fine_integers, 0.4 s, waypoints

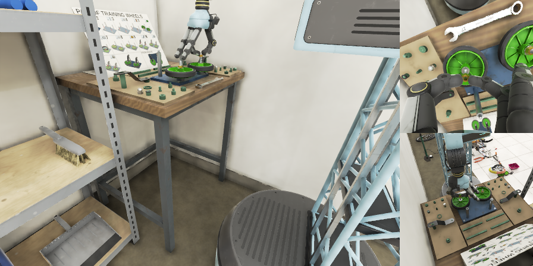R 595 -250 900, 0 0 -100, 43 90 0, 10, tips 0 -19 158, 30 110 169, 0 14 160, -30 107 171. Base. Camera 146 586 1012, 40 -78 -49, -88 -48 3
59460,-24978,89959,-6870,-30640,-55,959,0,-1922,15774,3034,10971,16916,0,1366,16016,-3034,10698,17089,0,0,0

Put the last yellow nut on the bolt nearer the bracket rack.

59496,-25001,89498,-6871,-30645,-53,0,0,-1697,15631,3034,11152,16820,0,967,15814,-3034,11117,16782,0,-3,0
